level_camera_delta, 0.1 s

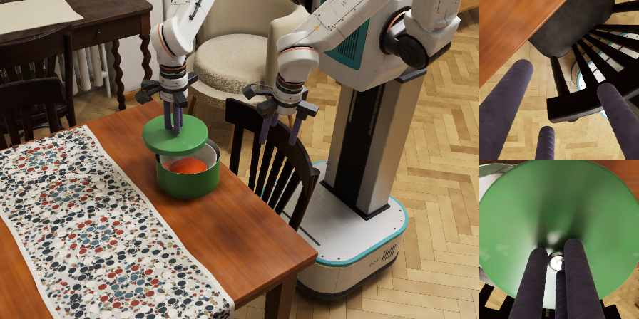R -134 801 1122, -1 100 0, -99 -1 13, 20. L 122 776 1064, -10 99 13, -11 -14 98, 70. Camera 937, 3 63 78, 100 -4 0

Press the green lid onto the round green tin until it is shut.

R525501468499500500480 L501500500
